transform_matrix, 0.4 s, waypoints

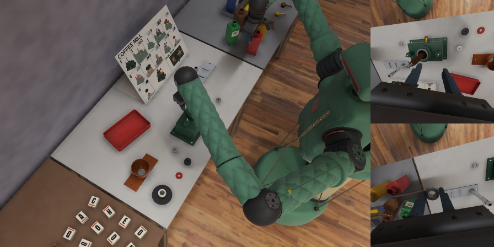R 509 -303 241, 0 0 -100, 38 93 0, 34. L 742 137 262, -7 -17 -98, 63 76 -18, 51. Camera 691 897 1384, 4 -51 -86, -99 -15 4
right matrix: -0.927 0.375 0.000 0.509 0.375 0.927 0.002 -0.303 0.001 0.002 -1.000 0.241; gripper: 0.034
left matrix: -0.774 0.629 -0.068 0.742 0.631 0.757 -0.171 0.137 -0.056 -0.175 -0.983 0.262; gripper: 0.051

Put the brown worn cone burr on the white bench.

right matrix: -0.927 0.375 -0.001 0.509 0.375 0.927 0.000 -0.303 0.001 -0.001 -1.000 0.242; gripper: 0.000
left matrix: -0.493 0.856 -0.157 0.748 0.824 0.402 -0.399 0.152 -0.278 -0.327 -0.903 0.249
